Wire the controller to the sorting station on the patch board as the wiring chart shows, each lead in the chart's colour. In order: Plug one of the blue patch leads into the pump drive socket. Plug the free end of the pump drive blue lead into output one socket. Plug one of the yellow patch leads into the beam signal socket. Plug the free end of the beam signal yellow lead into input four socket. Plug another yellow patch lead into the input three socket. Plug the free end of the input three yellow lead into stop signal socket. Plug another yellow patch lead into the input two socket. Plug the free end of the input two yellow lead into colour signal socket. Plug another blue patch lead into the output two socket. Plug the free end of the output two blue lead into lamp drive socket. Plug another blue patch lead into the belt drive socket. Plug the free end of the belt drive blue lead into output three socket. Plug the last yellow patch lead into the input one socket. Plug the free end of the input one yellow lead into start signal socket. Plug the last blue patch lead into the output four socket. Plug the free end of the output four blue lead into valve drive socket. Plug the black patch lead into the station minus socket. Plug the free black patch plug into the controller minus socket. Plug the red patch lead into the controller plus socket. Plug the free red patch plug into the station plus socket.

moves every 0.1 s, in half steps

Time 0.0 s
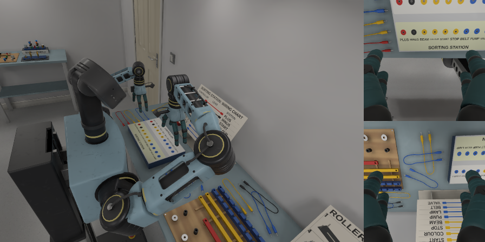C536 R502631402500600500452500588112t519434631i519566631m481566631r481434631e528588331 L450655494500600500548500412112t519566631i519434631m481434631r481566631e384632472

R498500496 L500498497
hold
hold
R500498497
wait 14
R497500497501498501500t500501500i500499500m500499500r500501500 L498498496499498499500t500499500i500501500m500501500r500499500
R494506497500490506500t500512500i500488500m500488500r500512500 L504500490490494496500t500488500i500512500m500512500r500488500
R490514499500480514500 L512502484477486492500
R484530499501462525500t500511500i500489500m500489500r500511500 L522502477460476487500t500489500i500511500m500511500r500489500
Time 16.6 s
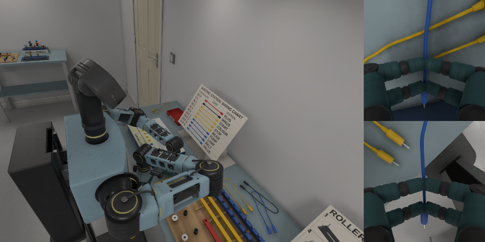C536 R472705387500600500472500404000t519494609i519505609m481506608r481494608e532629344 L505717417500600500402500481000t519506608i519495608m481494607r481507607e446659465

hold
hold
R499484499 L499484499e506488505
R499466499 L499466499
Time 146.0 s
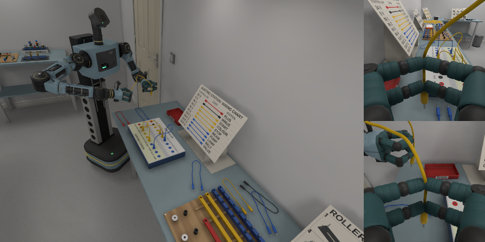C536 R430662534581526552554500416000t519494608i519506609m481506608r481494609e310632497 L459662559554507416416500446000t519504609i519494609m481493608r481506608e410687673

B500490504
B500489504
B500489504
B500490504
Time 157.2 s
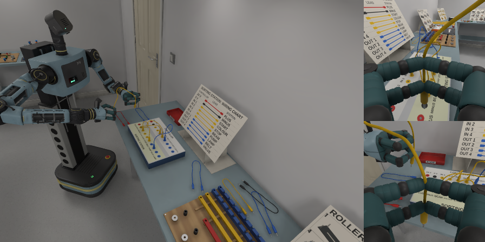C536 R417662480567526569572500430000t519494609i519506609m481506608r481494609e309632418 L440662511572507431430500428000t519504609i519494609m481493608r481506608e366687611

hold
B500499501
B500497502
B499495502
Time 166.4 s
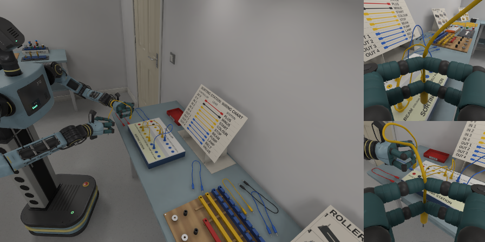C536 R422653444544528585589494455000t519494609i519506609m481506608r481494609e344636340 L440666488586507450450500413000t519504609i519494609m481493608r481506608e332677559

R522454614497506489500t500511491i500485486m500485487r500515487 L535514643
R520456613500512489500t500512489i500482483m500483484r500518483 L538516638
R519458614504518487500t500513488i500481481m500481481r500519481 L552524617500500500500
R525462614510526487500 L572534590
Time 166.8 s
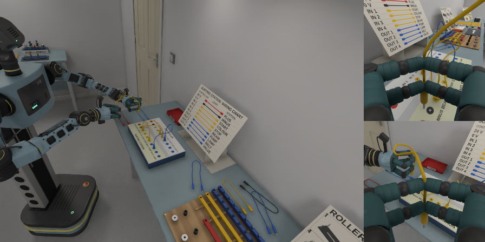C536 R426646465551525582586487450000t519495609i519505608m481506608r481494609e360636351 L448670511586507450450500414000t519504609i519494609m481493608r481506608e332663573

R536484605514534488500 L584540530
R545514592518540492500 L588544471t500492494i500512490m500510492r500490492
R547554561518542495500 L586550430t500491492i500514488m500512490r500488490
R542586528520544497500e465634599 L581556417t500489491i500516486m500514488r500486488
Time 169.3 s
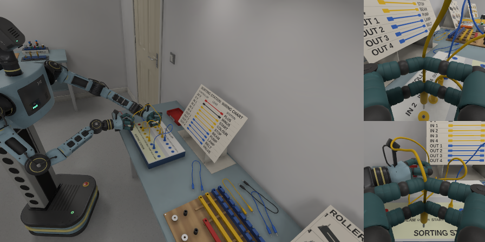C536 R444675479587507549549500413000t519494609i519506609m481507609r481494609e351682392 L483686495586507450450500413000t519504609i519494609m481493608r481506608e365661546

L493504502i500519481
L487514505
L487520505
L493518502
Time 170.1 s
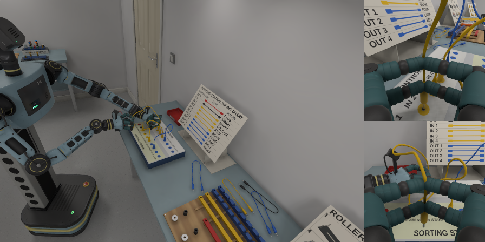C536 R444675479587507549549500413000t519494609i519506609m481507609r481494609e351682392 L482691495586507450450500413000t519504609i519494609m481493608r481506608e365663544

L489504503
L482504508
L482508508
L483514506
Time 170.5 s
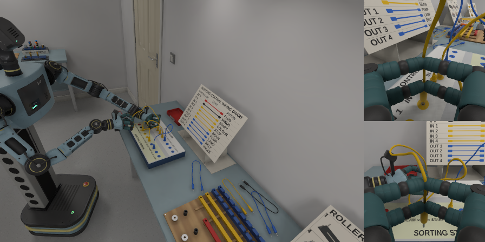C536 R444675479587507549549500413000t519494609i519506609m481507609r481494609e351682392 L480692496586506450450500413000t519504609i519494609m481493609r481506608e363664546

L490518505
L493524504
L494526503
L494530503
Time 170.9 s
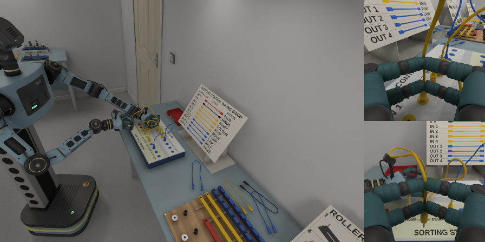C536 R444674479587507549549500413000t519494609i519506609m481507609r481494609e351682392 L479693496586506450450500414000t519504609i519494609m481493609r481506608e363665545

L496530502
hold
hold
hold
L497514503
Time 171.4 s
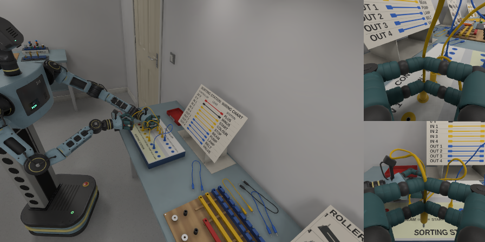C536 R444675479587507549550500413000t519494609i519506609m481507609r481494609e351682392 L479694496586506450450500414000t519504609i519494609m481493609r481506608e363665544

L497508503
L496502502
L496496502
hold
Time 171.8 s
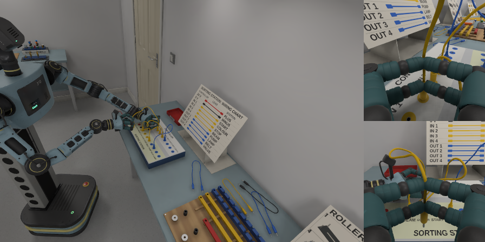C536 R445675479587507549549500413000t519494609i519506609m481507609r481494609e351682392 L479694496586507450450500413000t519504609i519494609m481493609r481506608e362665546

L496498502
Lt500492492i500514487m500513487r500488488
Lt500502497i500502496m500502495r500499496
Lt500510500i500493500m500494499r500507500
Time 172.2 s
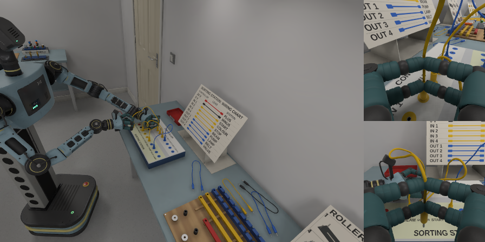C536 R444675479587507549549500413000t519494609i519506609m481507609r481494609e351682392 L479694497586507450450500413000t519505608i519494608m481493609r481506608e362665546

Lt500511501i500490501m500492500r500509501
Lt500508502i500492502m500491502r500509502
Lm500495501r500505501
hold
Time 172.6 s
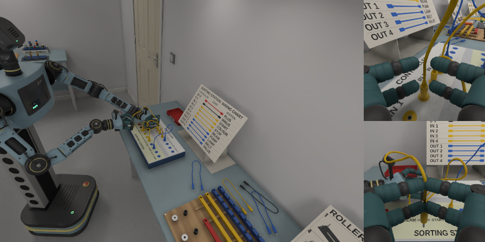C536 R444675479587507549550500413000t519494609i519506609m481507609r481494609e351682392 L479694497586507450450500413013t519515609i519486609m481485609r481515609e362665546

Lt500506500i500494500m500494500r500506500
L492498500t500514504i500485504m500486504r500514504
L485496505t500524515i500473519m500474519r500527519
L478494509t500528521i500469522m500470522r500531522
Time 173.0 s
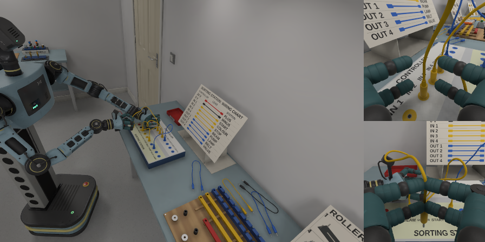C536 R444675479587507549550500413000t519494609i519506609m481507609r481494609e351682392 L478694497586507450450500413029t519523612i519478611m481477611r481522611e361665547

R496498496 L474494514i500476516
R487490488 L471492516
R475478474 L468488516t500505502m500495502r500506502
R456460453 L464486518
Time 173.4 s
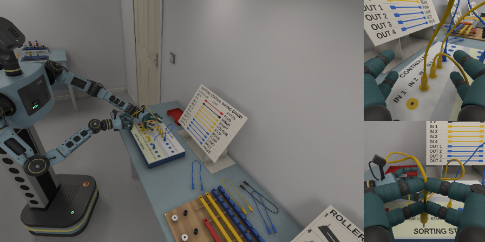C536 R443673477587508549549500413000t519494609i519506609m481507609r481494609e350682389 L474693500586507450450500413082t519549631i519450631m481451631r481550631e357666552

R440444435t500507494i500489491m500489491r500511491 L457482520r500502500
R427434420t500509493i500488489m500487489r500513489e475482407 L453480524
R427436423t500510492i500486487m500485487r500515487e475478410 L446474526
R469478466t500511490i500484484m500484485r500517484e488490461 L437468532
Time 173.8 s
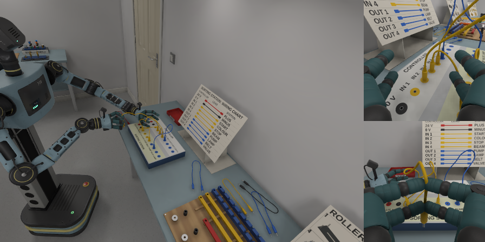C536 R433665467587508549549500413000t519494609i519506609m481506609r481494609e346679374 L468690504587507451451500413084t519550631i519450631m481450631r481548632e349668559

R522530518t500512489i500483482m500482483r500518482e504510525 L427460536
R565572559t500513488i500481481m500481481r500519480e519522576 L423452543
R580586575t500512490i500483483m500482483r500518482e523522598 L425446547
R581584577t500513489i500482481m500481481r500519480e526514607 L445452538r500499500
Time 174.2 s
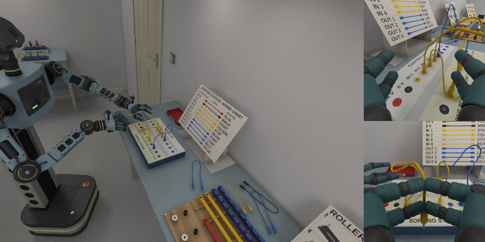C536 R440672471587507549549500413000t519495608i519505609m481506609r481494609e348682383 L453682512587508451450500413084t519550631i519450631m481450631r481551631e336665570

R580574573e520510615 L471464528
R573558563e516502611 L492468529
R565544550e516492600 L502466535
R555528541500500500500e519482581 L504464539
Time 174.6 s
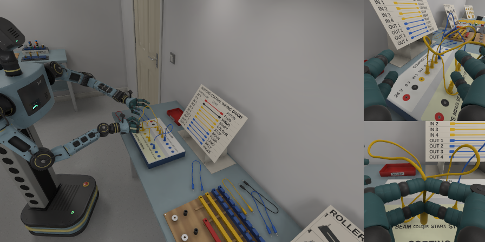C536 R453683483587507549550500413000t519495608i519505609m481506609r481494609e351683403 L450676518586507450450500413084t519550631i519450631m481450631r481550631e333659575

R548518534e522478570 L503464538
R540510527e522476559 L499470530
R533506520e520478549 L499476521
R522502512 L499486510
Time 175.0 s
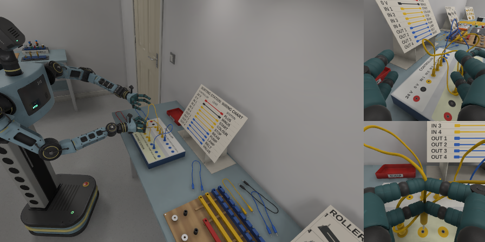C536 R462686489587507549550500413000t519495608i519505609m481506609r481494609e354679414 L451671524586507450450500413084t519550631i519450631m481450631r481550631e333652579

hold
R500498500t500512490i500483483m500482483r500518482
Rt500509492i500486487m500486487r500515486
Rt500507495i500490492m500489492r500511491
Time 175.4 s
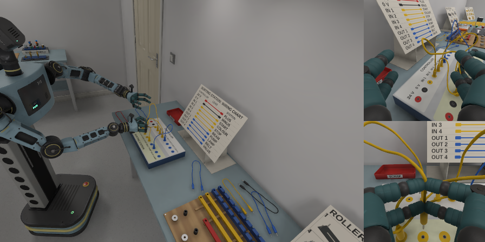C536 R463686490587507549550500413000t519495608i519506609m481506609r481494609e355678415 L451670525586507450450500413084t519550631i519450631m481450631r481550631e333651579

Rt500506496i500491493m500490493r500510492
hold
Ri500490492
R491504495m500490492
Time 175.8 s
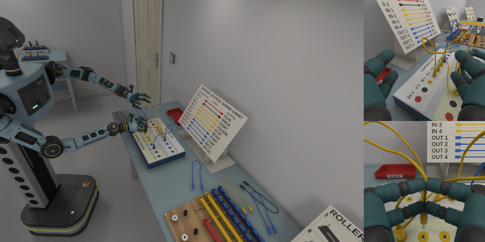C536 R463686490587507549550500413000t519495609i519506609m481506609r481494609e355678415 L451670525586507450450500413084t519550631i519450631m481450631r481550631e333651579

R486512492
R486518492
R494516497
R500514500
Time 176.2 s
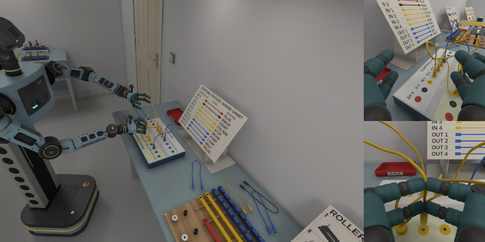C536 R461689489587507549550500413000t519495609i519506609m481506609r481494609e352680416 L451670524586507450450500413084t519550631i519450631m481450631r481550631e333651579

R504512501
R500510500
R496508499
R489504495
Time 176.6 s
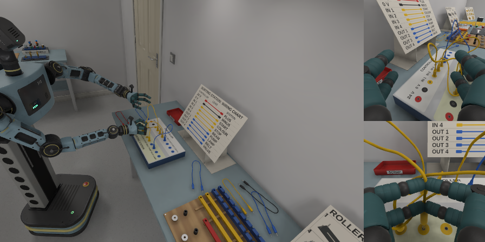C536 R462691490587507550550500413000t519495609i519506609m481506609r481494609e351679419 L451670525586507450450500413084t519550631i519450631m481450631r481550631e333651579

R484506491t500507495i500489491r500511491
R484510491t500508493i500487489m500487489r500513489e494508486
R487514493t500510492i500485486m500485487r500515486
R491514495t500511490i500484484m500483484r500517484 L499498499
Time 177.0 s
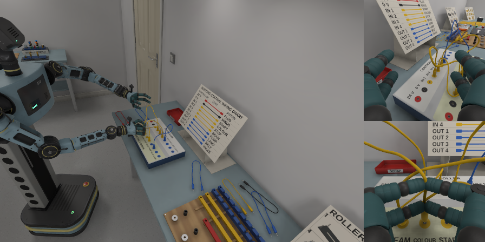C536 R460691489587507549550499413000t519495609i519506609m481507609r481493609e350681417 L451670524586507450450500413084t519550631i519450631m481450631r481550631e333651579

Rt500512489i500482482m500482482r500518482
Rt500513488i500481480m500480480r500520480
R498506496
hold
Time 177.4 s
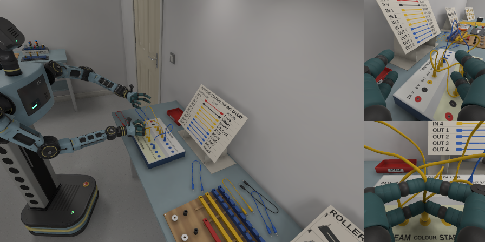C536 R459692489587506550550499413000t519495608i519506609m481506609r481494609e349681417 L451670525586507450450500413084t519550631i519450631m481450631r481550631e333651579

hold
R498498496
R497492494
R498484493
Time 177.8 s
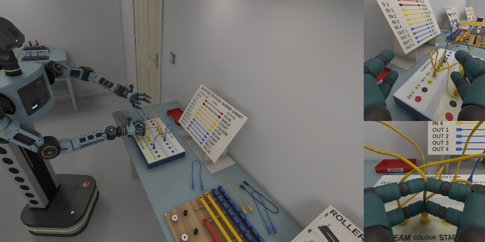C536 R459692489587507549549500413000t519495608i519506609m481506609r481494610e350681416 L451670525586507450450500413084t519550631i519450631m481450631r481550631e333651579

R498476496
R506472500r500520479
R513476504t500512490i500482483m500482482r500519481
R517480508t500509492i500486487m500485486r500515485
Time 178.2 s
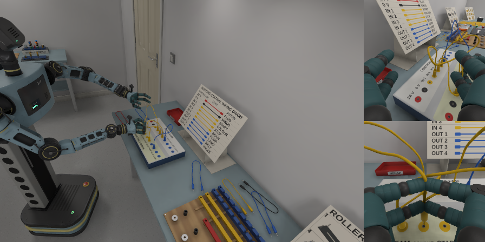C536 R461688489587507549549500413000t519495608i519506609m481506609r481493610e353680414 L451670524586507450450500413084t519550631i519450631m481450631r481550631e333651579

R517484508t500507495i500489491m500489490r500512490
R509488505t500506496i500490492m500490492r500511491
R503492500
hold
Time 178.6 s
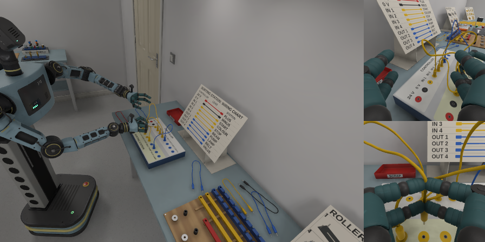C536 R463687490587507549550500413000t519495608i519506609m481506609r481493610e355678415 L451670525586507450450500413084t519550631i519450631m481450631r481550631e333651579

hold
hold
R483504492
R470510485
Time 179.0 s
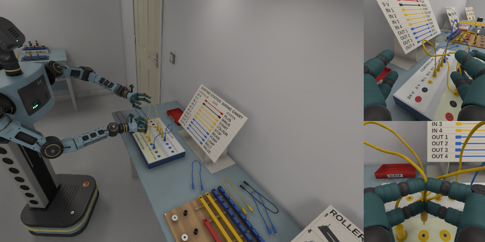C536 R462687490587507549549500413000t519495608i519506609m481506609r481493610e355678415 L451670525586507450450500413084t519550631i519450631m481450631r481550631e333651579

R473514485
R488514492t500508494i500488490m500488490r500513489
R500512500r500512489
R503514503t500506496i500490492m500490492r500511491
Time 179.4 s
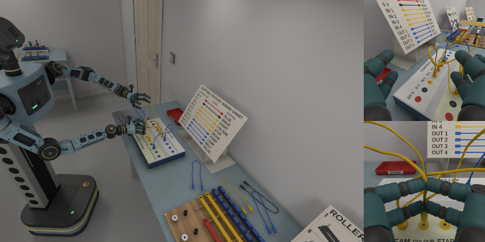C536 R460690489587507549550500413000t519495608i519506609m481506609r481493610e352680414 L451670525586507450450500413084t519550631i519450631m481450631r481550631e333651579

R501510501
R499508499
R494504497
R493506496
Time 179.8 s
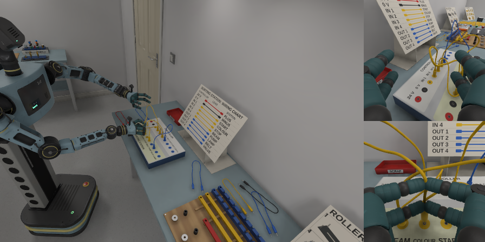C536 R460691489587507549550500413000t519495609i519506609m481507609r481493610e351681416 L451670525586507450450500413084t519550631i519450631m481450631r481550631e333651579

R494510495t500508494i500488489m500488489r500513489
R496514496t500509493i500486487m500486487r500514487
R496514496t500510491i500484485m500484485r500516484
Rt500511490i500483483m500482483r500518482
